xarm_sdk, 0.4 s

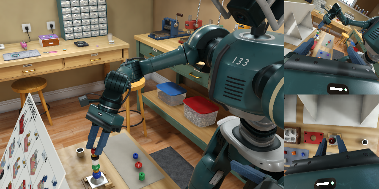R 535 -11 138, 42 23 -87, 48 -88 0, 32. L 338 314 246, 24 -96 -17, -95 -27 17, 110. Base. Camera 597 636 630, -28 -85 -44, -95 31 0
right.set_servo_cartesian([535.4, -10.8, 137.8, -179.9, -29.0, 28.6])
right.set_gripper_position(249)
left.set_servo_cartesian([337.6, 313.9, 245.6, 135.1, -76.3, -29.9])
left.set_gripper_position(850)
base.move(0.0, 0.0, 0.0)

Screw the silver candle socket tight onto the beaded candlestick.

right.set_servo_cartesian([523.1, -29.0, 179.6, -181.4, -27.6, 32.8])
left.set_servo_cartesian([337.4, 313.9, 245.6, 135.1, -76.3, -29.9])
